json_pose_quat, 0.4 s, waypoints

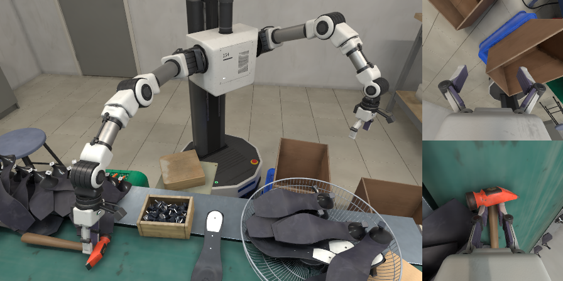R 529 -855 23, 23 -29 -93, 66 -65 37, 20. L 680 247 27, 0 0 -100, 0 -100 0, 96. Camera 1089 -813 716, -66 45 -60, 58 81 -2
{"right": {"position": [0.529, -0.855, 0.023], "rotation": [0.181, 0.908, 0.374, 0.050], "gripper": 0.020}, "left": {"position": [0.680, 0.247, 0.027], "rotation": [0.002, -1.000, 0.000, 0.000], "gripper": 0.096}}

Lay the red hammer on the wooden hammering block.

{"right": {"position": [0.526, -0.853, 0.089], "rotation": [0.176, 0.908, 0.378, 0.048], "gripper": 0.000}, "left": {"position": [0.679, 0.247, 0.028], "rotation": [0.001, -1.000, 0.000, -0.001]}}
